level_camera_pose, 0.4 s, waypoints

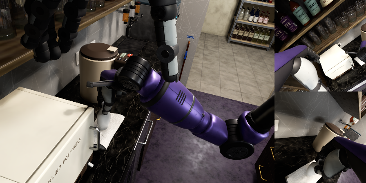R -69 611 801, -13 98 11, -24 -14 96, 19, tips 26 58 217, 41 100 219, 11 105 219, -17 75 98, -39 73 89. L -22 164 356, 0 100 0, 96 0 -28, 168, tips 26 18 216, 37 -182 218, 7 -183 219, -22 -184 213, -49 -181 180. Camera 1671, 7 54 84, 99 -12 0
R483653450487598511476486596019t500500500i500500500m500500500r500500500l500500500 L494541339500600500596500472168t500500500i500500500m500500500r500500500l500500500

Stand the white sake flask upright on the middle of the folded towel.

R483655450486598510475487596004t501514496i499495498m499492496l501500500 L495541339
